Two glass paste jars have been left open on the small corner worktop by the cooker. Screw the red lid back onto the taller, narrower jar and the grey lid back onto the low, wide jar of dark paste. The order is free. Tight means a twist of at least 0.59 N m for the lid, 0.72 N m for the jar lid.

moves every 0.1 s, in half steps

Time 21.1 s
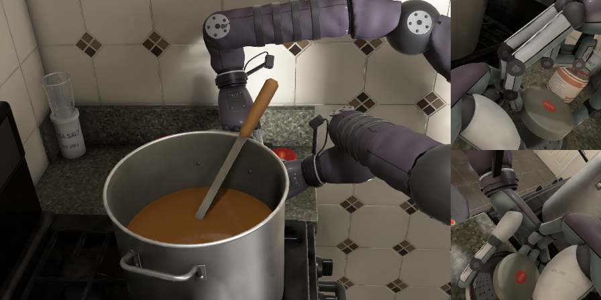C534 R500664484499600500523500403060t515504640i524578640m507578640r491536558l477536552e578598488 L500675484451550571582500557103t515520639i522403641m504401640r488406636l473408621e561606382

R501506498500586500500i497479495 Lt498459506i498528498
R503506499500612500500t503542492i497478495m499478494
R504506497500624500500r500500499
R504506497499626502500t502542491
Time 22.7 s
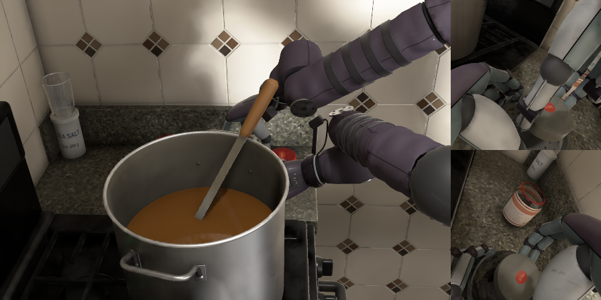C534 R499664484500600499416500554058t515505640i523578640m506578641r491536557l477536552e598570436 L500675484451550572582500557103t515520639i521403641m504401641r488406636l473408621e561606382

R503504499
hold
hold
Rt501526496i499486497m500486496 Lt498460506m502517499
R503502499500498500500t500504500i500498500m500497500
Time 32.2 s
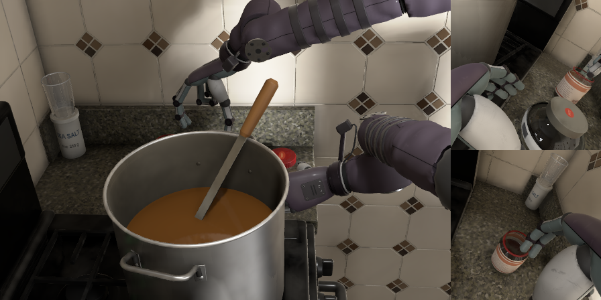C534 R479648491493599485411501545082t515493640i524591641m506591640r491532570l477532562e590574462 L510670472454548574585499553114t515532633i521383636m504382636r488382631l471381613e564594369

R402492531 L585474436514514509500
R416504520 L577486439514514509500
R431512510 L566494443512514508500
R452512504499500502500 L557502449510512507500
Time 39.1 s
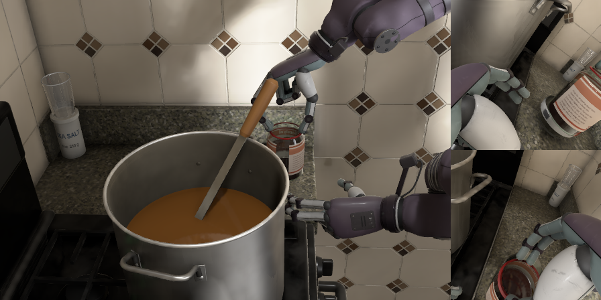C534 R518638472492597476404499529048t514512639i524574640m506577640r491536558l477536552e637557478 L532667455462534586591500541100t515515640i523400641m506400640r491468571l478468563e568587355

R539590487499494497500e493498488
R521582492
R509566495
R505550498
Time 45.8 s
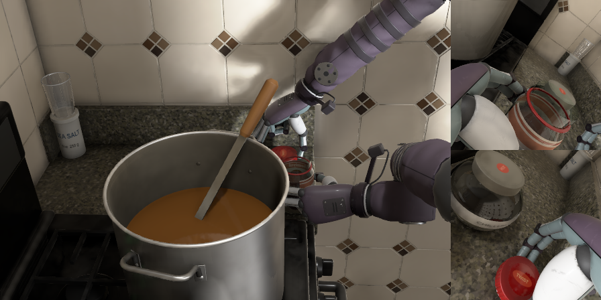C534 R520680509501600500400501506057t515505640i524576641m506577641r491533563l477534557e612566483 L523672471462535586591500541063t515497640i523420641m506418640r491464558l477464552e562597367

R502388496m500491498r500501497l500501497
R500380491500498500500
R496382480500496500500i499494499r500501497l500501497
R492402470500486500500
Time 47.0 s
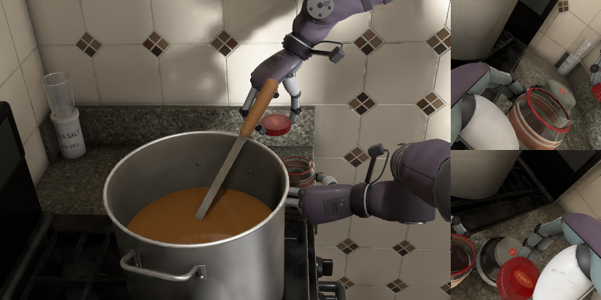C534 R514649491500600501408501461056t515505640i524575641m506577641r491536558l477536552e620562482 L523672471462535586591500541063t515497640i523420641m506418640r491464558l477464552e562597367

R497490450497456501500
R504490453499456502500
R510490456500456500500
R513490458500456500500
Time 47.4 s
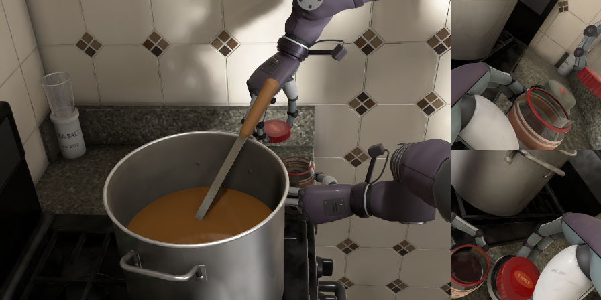C534 R514648483500600501422500438056t515505640i524575641m506577641r491536558l477536552e617564483 L523672471462535586591500541063t515497640i523420641m506418640r491464558l477464552e562597367

R519492460498456499500
R521492464498458499500
R524494467498458499500
R524494472500460500500
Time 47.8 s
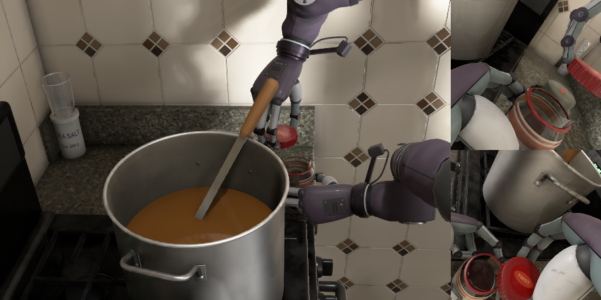C534 R517647477500600500440500420056t515505640i524575641m506577641r491536558l477536552e616565483 L523672471462535586591500541063t515497640i523420641m506418640r491464558l477464552e562597367

R523494475500464500500
R521496479500470500500
R517496482500476500500
R513496486500468500500
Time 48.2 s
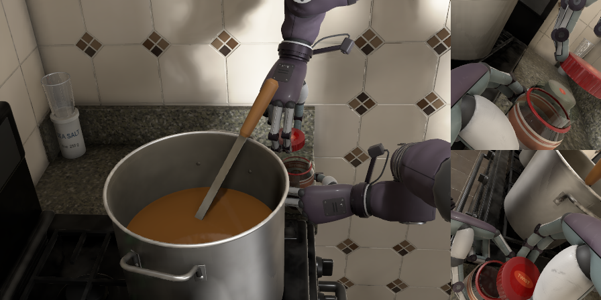C534 R521646473500600500457500410056t515505640i524575641m506577641r491536558l477536552e615565484 L523672471462535586591500541063t515497640i523420641m506418640r491464558l477464552e562597367

R507496490501446498500
R504498495501424498500
R501500498499412497500
R501500498498408499500
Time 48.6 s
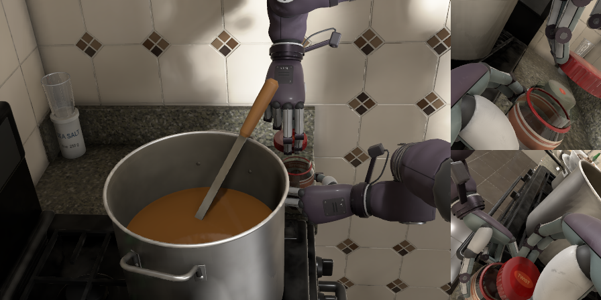C534 R521646472500600501494501400056t515505640i524575641m506577641r491536558l477536552e606570484 L523672471462535586591500541063t515497640i523420641m506418640r491464558l477464552e562597367

R503498499498408499500
R503498499500424500500
R503498499501454498500
hold
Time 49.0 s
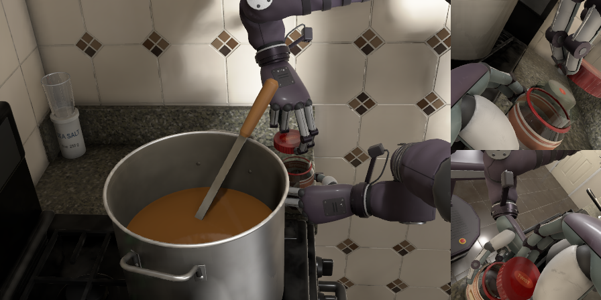C534 R521646472500600500537500407056t515505640i524575641m506577641r491536558l477536552e596576483 L523672471462535586591500541063t515497640i523420641m506418640r491464558l477464552e562597367

hold
hold
hold
R502500496
R504504495
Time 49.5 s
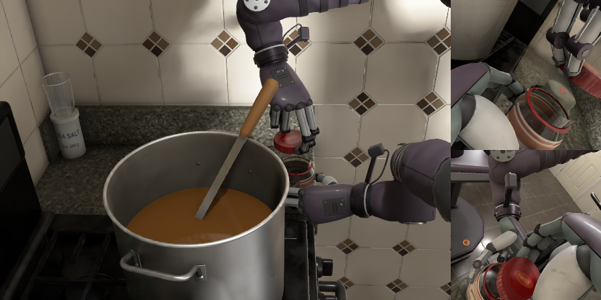C534 R521646472501600500541500409056t515505640i524575641m506577641r491536558l477536552e595576483 L523672471462535586591500541063t515497640i523420641m506418640r491464558l477464552e562597367

R506508496
R509510495
R509510495
R509510495
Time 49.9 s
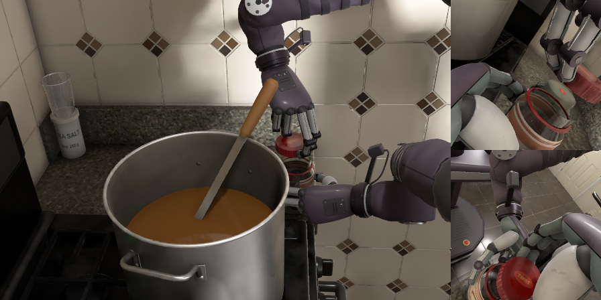C534 R522648472501600500541500409056t515505640i524575641m506577641r491536558l477536552e596576483 L523672471462535586591500541063t515497640i523420641m506418640r491464558l477464552e562597367

R508510497
R509512495
R509512495
R506512496
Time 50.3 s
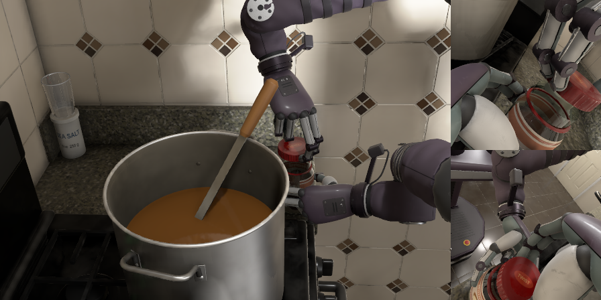C534 R523650472501600500541500409056t515505640i524575641m506577641r491536558l477536552e597576484 L523672471462535586591500541063t515497640i523420641m506418640r491464558l477464552e562597367

R505510498 Lt501460492m500521495
R504512497
R504512497
R504512497
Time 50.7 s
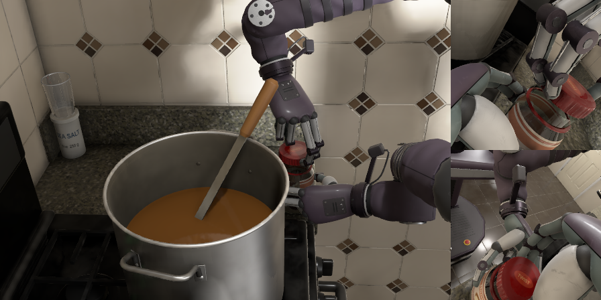C534 R524653471501600500541500409056t515505640i524575641m506577641r491536558l477536552e596576484 L523672471462535586591500541063t515496640i523420641m507418640r491464558l477464552e562597367

R503512499
R501512498
R501512498
R501516498
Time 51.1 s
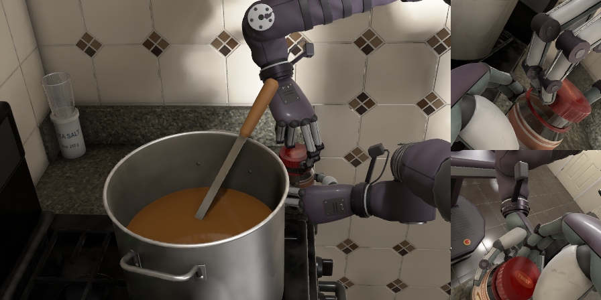C534 R524654471501600500541500409056t515505640i524575641m506577640r491536558l477536552e596576484 L523672471462535586591500541063t515496640i523420641m507417640r491464558l477464552e562597367

R501498498
hold
hold
hold
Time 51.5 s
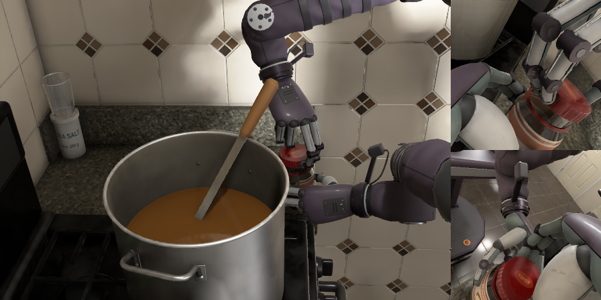C534 R524654471501600500541499409056t515505640i524575641m506577640r491536558l477536552e596576484 L523672471462535586591500541063t515496640i523420641m507418640r491464558l477464552e562597367

hold
hold
R504498497501506503500
R503500499501520503500
R503502499501540503500
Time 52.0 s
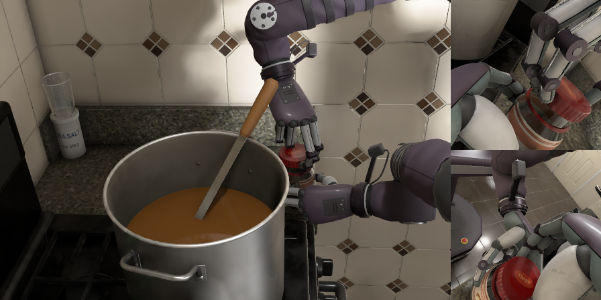C534 R524654471500600500535500406056t515505640i524575641m506577640r491536558l477536552e597575484 L523672471462535586591500541063t515496640i523420641m507417640r491464558l477464552e562597367

R503502499501562503500
R503502499500580500500
R503502499500590500500
R500500500500586500500
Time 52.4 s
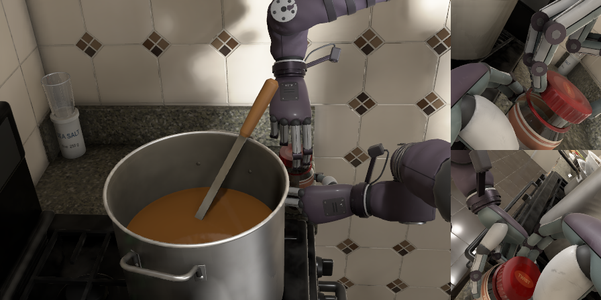C534 R524654471500600500490500400056t515505640i524575641m507577640r491536558l477536552e606570485 L523672471462535586591500541063t515496640i523420641m507417640r491464558l477464552e562597367

R500502500501570503500
R502502501501542503500
R502502501502506501500
R502502501500470500500t502515499m499492499
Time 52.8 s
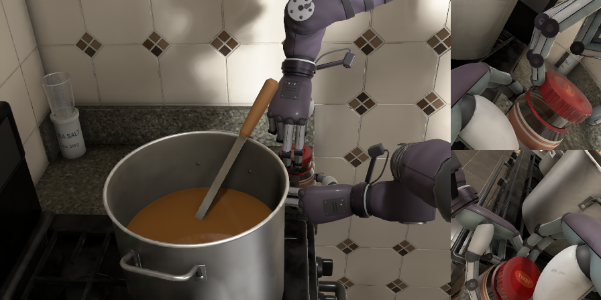C534 R524654471499600500470500404056t515505640i524575641m506577640r491536558l477536552e613566485 L523672471462535586591500541063t515496640i523420641m507417640r491464558l477464552e562597367

R502502501501436498500
R503502499503414499500
R503504499503404499500
R503504499501412498500
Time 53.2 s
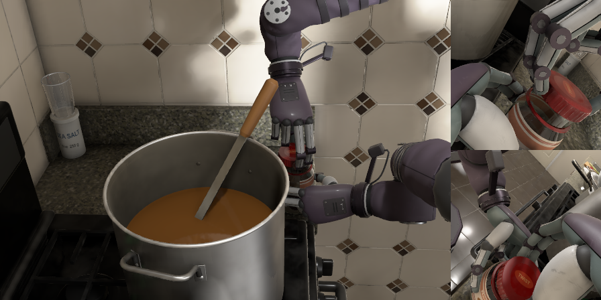C534 R524654471499600500518501402056t516505640i523575641m505577641r491536558l477536552e603572485 L523672471462535586591500541063t515496640i523420641m507417640r491464558l477464552e562597367

R503502499501434498500
R504502500501458498500
Rt499515499
hold
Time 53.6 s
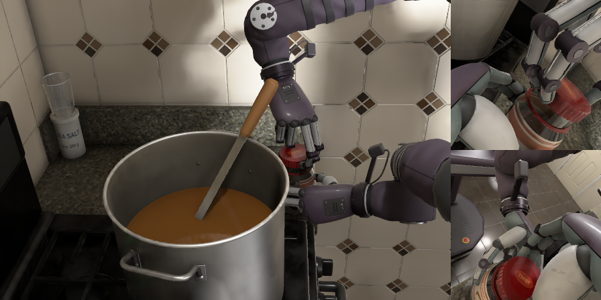C534 R524654471499600500540500408056t516505640i523575641m505577641r491536558l477536552e597576485 L523672471461535586591500541063t515496640i523420641m507417640r491464558l477464552e562597367

hold
hold
R503486499
R503470499
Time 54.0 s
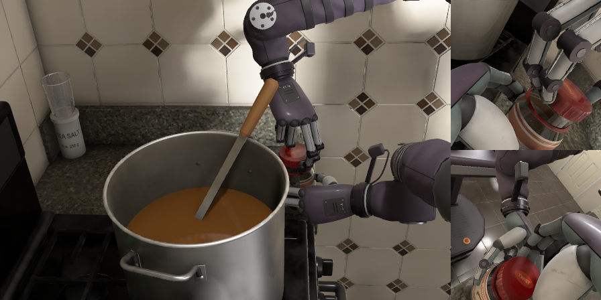C534 R524653472500600500541500409056t516505640i523575641m506578641r491536558l477536552e597576485 L523672471461535586591500541063t515496640i523420641m507418640r491464558l477464552e562597367

R504460497
R502462496
R502474496t499514498m501491498
hold
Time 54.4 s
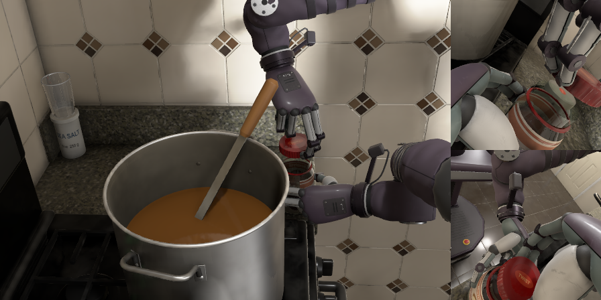C534 R524648472500600500541501409056t515506640i523575641m506578641r491536558l477536552e598575484 L523672471462535586591500541063t515496640i523420641m507418640r491464558l477464552e562597367

hold
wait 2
R504500497
R504504497
R503508499
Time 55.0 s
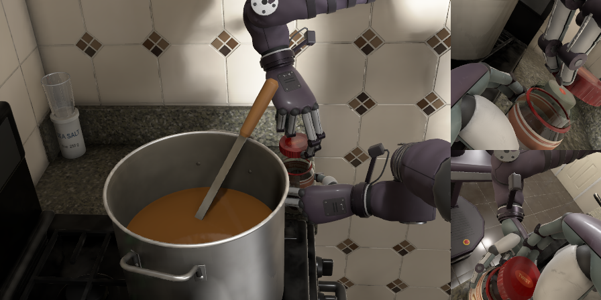C534 R524648471500600500541501409056t515506640i524576641m506578641r491536558l477536552e598575484 L523672471462535586591500541063t515496640i523420641m507418640r491464558l477464552e562597367

R503512499
R501512498
R502512496
R503512499
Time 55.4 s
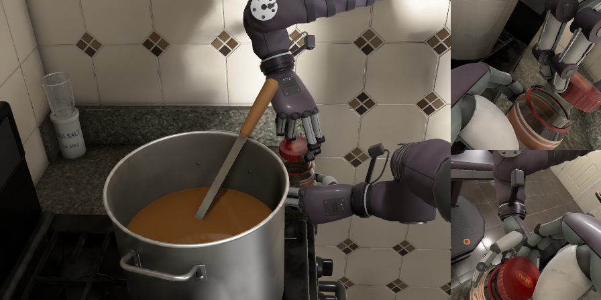C534 R524650472500600500541501409056t515506640i524576641m506578641r491536558l477536552e598575484 L523672471462535586591500541063t515496640i523420641m507418640r491464558l477464552e562597367

R503512499
R503512499
R502512496
R502512496
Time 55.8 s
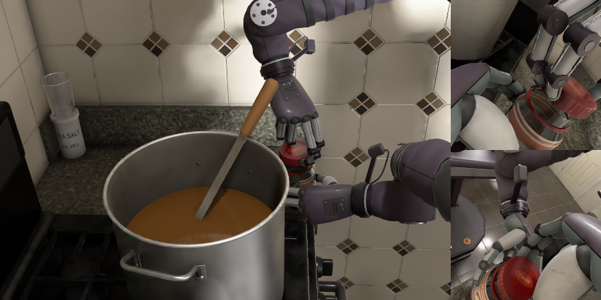C534 R524653472500600500541500409056t515506640i524576641m506578641r491536558l477536552e597576485 L523672471462535586591500541063t515496640i523420641m507418640r491464558l477464552e562597367

R501512498
R503512499
R503512499
R501498498
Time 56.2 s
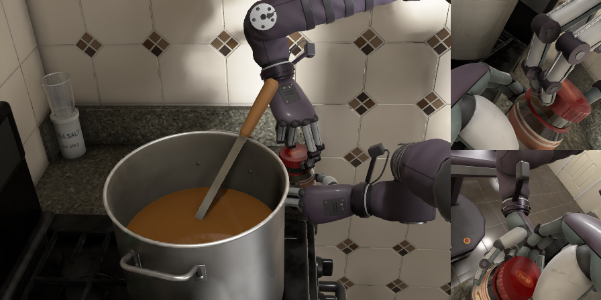C534 R524654471500600500541500409056t515506640i524576641m506578641r491536558l477536552e597576485 L523672471462535586591500541063t515496640i523420641m507417640r491464558l477464552e562597367

hold
hold
hold
hold
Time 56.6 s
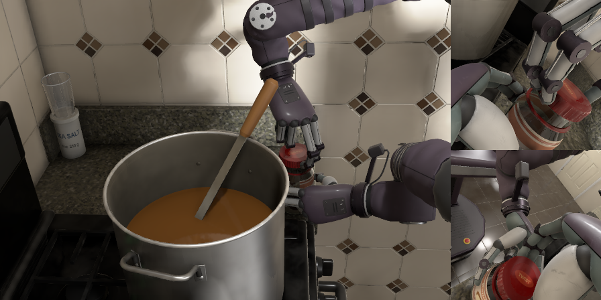C534 R524654472500600500541500409056t515506640i524576641m507578641r491536558l477536552e597576485 L523672471462535586591500541063t515496640i523420641m507417640r491464558l477464552e562597367

hold
hold
R503500499500510500500
R504502500500524500500t501514499i499492498
R504502500500548500500
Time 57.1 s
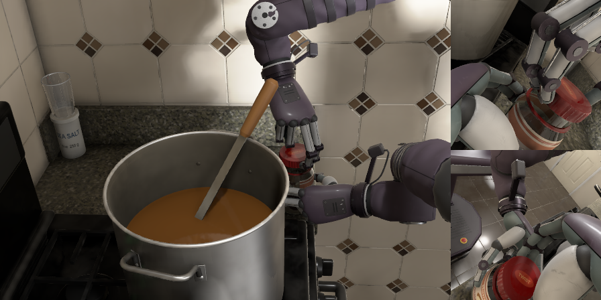C534 R524654472500600500534500406056t515506640i524576641m507578641r491536558l477536552e598575485 L523672471462535586591500541063t515496640i523420641m507417640r491464558l477464552e562597367

R503502499500570500500
R503502499500584500500
R503498499502590501500
R502498501501582503500
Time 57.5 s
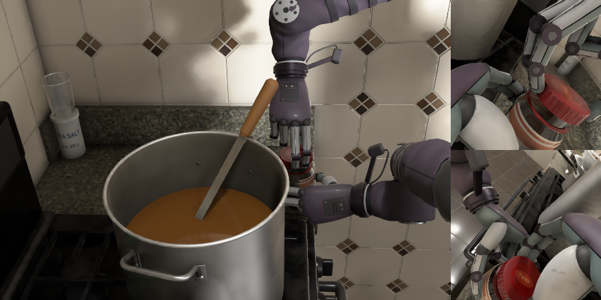C534 R524655471501600500493500400056t515506640i524576641m507578641r491536558l477536552e607570486 L523672471462535586591500541063t515496640i523420641m507417640r491464558l477464552e562597367

R502500501501564503500
R502502501499530502500
R502504501499496502500
R502504501500458500500
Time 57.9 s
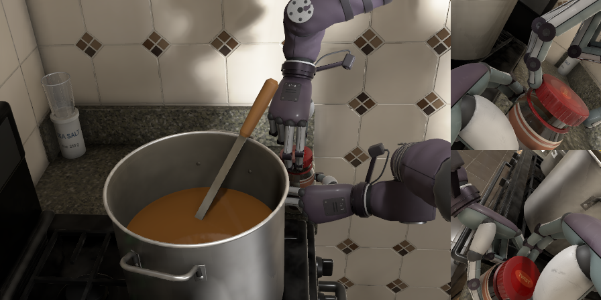C534 R524655471500600500472500404056t515506640i524576641m507578641r491536558l477536552e612567485 L523672471462535586591500541063t514496640i523420641m507417640r491464558l477464552e562597367

R502506501502428501500
R502504501502410501500
R502500501500404500500
R502500501501418498500
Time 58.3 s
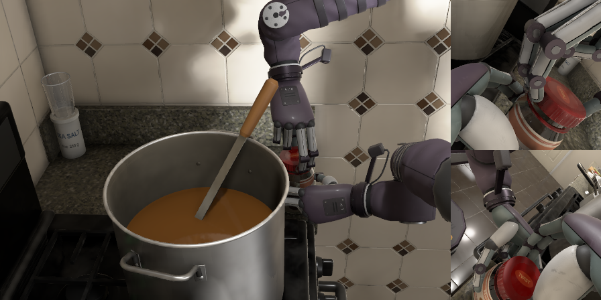C534 R524656471499600500522500402056t515506640i524576641m507578641r491536558l477536552e602573486 L523672471462535586591500541063t515496640i523420641m507418640r491464558l477464552e562597367

R502500501501442498500
R503500499501468498500
hold
R502498501502494501500
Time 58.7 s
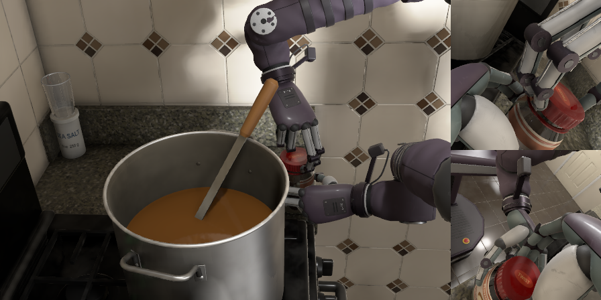C534 R524656471500600500540500409056t517506640i523576641m506578641r491536558l477536552e597576486 L523672471461535586591500541063t515496640i523420641m507418640r491464558l477464552e562597367

hold
Lt503460492
hold
Rt498519498i499490498m500488497l500499500
R502500501500506500500t499532494i499483496m500482495r500500501l500499501
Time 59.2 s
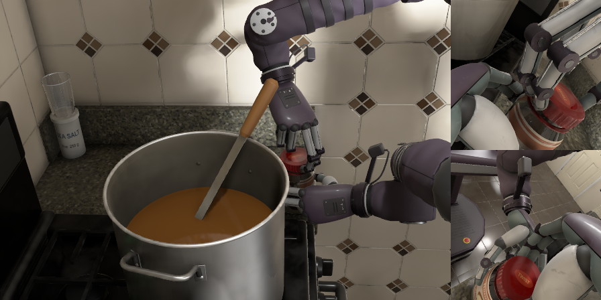C534 R524656471500600500541500409055t517506640i523576641m506578641r491536558l477535552e597576486 L523672471461535585591500541063t516497640i523420641m507418640r491464558l477464552e562597367

R502500501500520500500t500540491i498479495m500478493
R503500499502556501500t500541491i498478495m500477493r499500500
R503500499502592501500r500500499l500501499
R503500499502618501500m499476493
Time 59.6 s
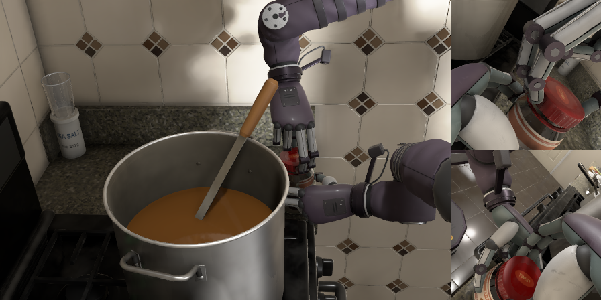C534 R524656471500600500507500400054t514507640i524575641m507578641r491536558l477536552e602573486 L523672471462535586591500541063t515496640i523420641m507418640r491464558l477464552e562597367

R502500501500630500500
R501500503500632500500
R502500505499628502500
R502500505501618503500
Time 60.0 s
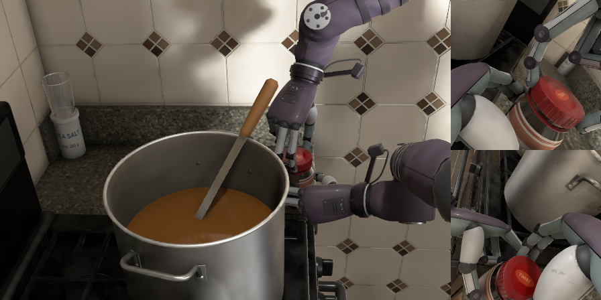C534 R524656471501600500436500423054t514508640i524575641m507578641r491536558l477536552e618564485 L523672472462535586591500541063t515496640i523420641m507418640r491464558l477464552e562597367

R504500506501604503500t504540490i497478494
R505500504502586501500
R505500504502572501500
R503500504502560501500
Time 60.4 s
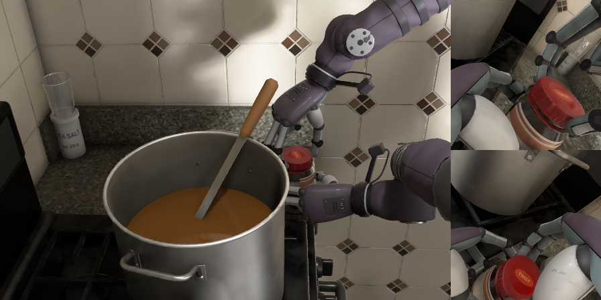C534 R524656471500600500407500463054t516508640i525576641m506579641r491536558l477536552e628560481 L523672472462535586591500540063t515497640i524420641m507418640r491464558l477464552e562597368

R504500502502554501500
R504500502502548501500
R504502500500546500500
R504502500501544498500
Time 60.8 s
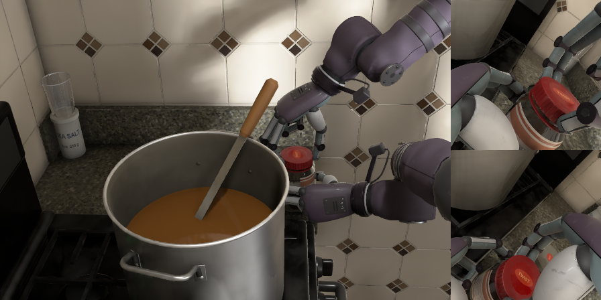C534 R524656472499600500400499491054t517508640i525576641m506578641r491536558l477536552e632558479 L523672472462535586591501540063t515497640i524420641m507418640r491464558l477464552e562597368

R504502500501548498500
R504502500501554498500
R504500500500566500500
R505500503500582500500e484494464
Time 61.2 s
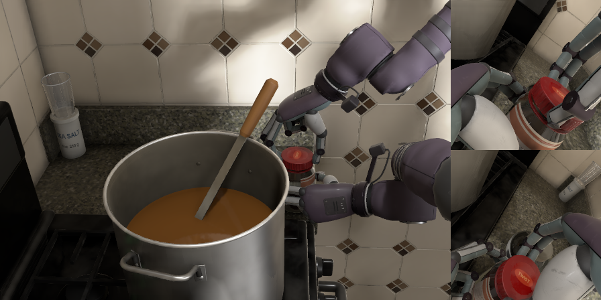C534 R524656471500600500402500518054t517508640i525576641m506578641r491536558l477536552e633558477 L523672472462535586591501540063t515497640i524420641m507418640r491464558l477464552e562597368

R505500503502592501500
R504500502502572501500
hold
hold
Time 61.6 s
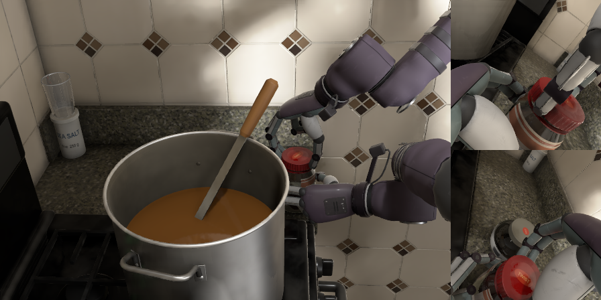C534 R524656471499600500417499556054t517508640i525576641m506578641r491536558l477536552e629557470 L523672472462535586592501540063t515497640i524420640m507418640r491464558l477464552e562597368

Rt500539490
hold
R505500503
R503498499500500500500
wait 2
Rt499539490
Rt498535493i497479495m500478493 Li498521496m499521496
Rt499517498i499491498m500490498
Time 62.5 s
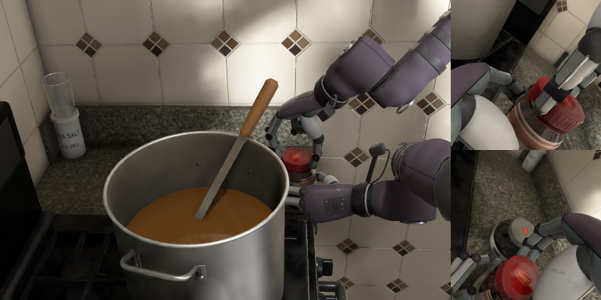C534 R523656471499600500418499557054t517508640i524576641m506578641r491536558l477536552e629557470 L523672472462535586591501540063t515497640i524420641m507418640r491464558l477464552e562597367

R507498503501500498500t500499500i500501500m500501500
R506498505501498498500t500498500i500503500m500502500
R506498505500496500500t500496500i500504500m500504500
R505500503500482500500t498489499i499510499m499511499r500498504l500498503
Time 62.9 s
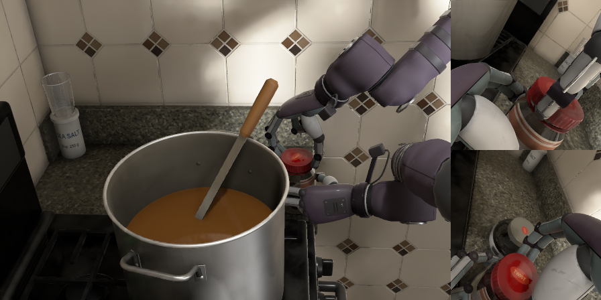C534 R524656472500600500417500555063t518504640i525581641m507582641r491536558l477536552e629557471 L523672471462535586591500541063t515497640i524420641m507418641r491464558l477464552e562597367

R504498500500462500500t497489499i499510499m499509499r500498506l500498505
R503498499500442500500t498494499i499507499m500504499r500499508l500499506
R501498498500430500500t499500500i500501500m500498500r500499507l500499506
R501498498500430500500i500498500r500498506l500498505
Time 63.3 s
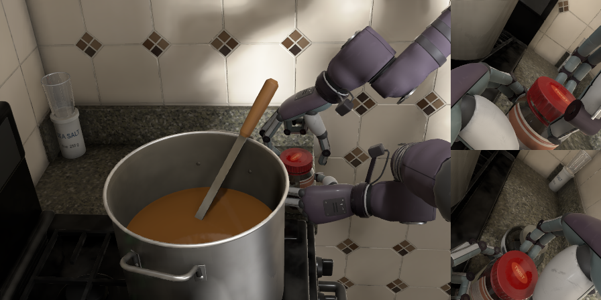C534 R524657472501600500403500525077t515496639i524589640m506588640r491534567l477534559e632557475 L523672471462535586591500541063t515497640i524420641m507418641r491464558l477464552e562597367

R501496498499436502500l500498504
R501496498499446502500t500501500r500499502
R503498499500454500500
R503498499500458500500
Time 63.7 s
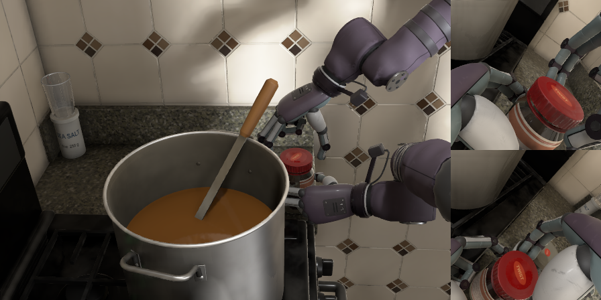C534 R524656472500600500400500493075t515497639i524587640m506587641r491532570l477532562e633558478 L523672471462535586591500541063t515497640i524420641m507418641r491464558l477464552e562597367

R504498497500458500500
R502498496500456500500
R503498495500454500500
R502498496500448500500
